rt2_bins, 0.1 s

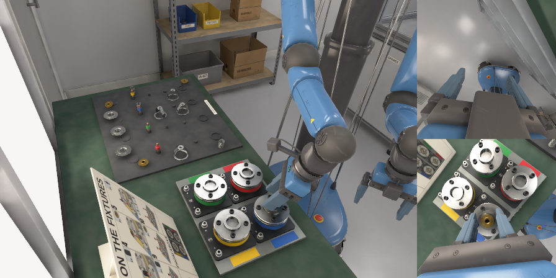R 635 -6 95, 10 -41 -91, -97 -23 0, 42. L 477 241 46, 0 0 -100, 0 -100 0, 94. Base. Camera 1133 81 704, -66 -36 -66, -49 87 2

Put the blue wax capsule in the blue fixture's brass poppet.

0 124 116 130 128 128 128 185 128 128 128 128 128 128 0 128 128 128
